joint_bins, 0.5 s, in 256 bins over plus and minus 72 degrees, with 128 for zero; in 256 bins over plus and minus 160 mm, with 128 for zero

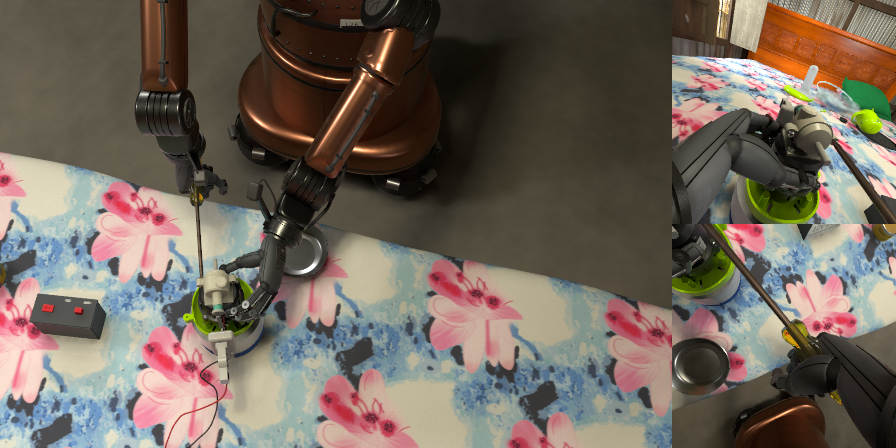R joints -5 75 -8 55 -7 52 75, 597 -66 136, -24 66 -71, 28 -66 -70, 0, tips 15 41 99, 17 33 54, 5 31 53, -9 30 52. L joints 6 101 22 34 -26 -22 53, 773 -5 138, 56 -75 -35, -81 -59 -1, 55, tips 13 -4 106, 17 -72 106, 3 -72 105, -10 -75 102. Torso joints 7. Camera 1172 264 1273, -44 -11 -89, -25 97 1

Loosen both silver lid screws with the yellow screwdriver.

111 130 109 134 116 119 146 0 128 128 128 128 128 128 128 128 128 128 128 128 128 128 128 128 128 128 128 128 128 128 128 128 128 128 128 128 128 128 128 128 128
